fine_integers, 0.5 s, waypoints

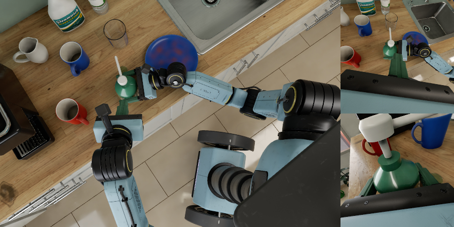R 533 -273 949, 90 31 -30, 33 -94 0, 82. L 464 -178 1169, 17 -72 -68, -97 -22 -1, 0. Camera 310 -57 1864, 4 -17 -98, -98 -18 -1
53304,-27304,94903,-23484,-3936,-17257,8230,46403,-17806,116949,19491,-15571,8654,0

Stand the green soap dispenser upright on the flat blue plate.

53187,-27319,99446,-23523,-3939,-17229,7000,46481,-17766,116974,19492,-15571,8652,0
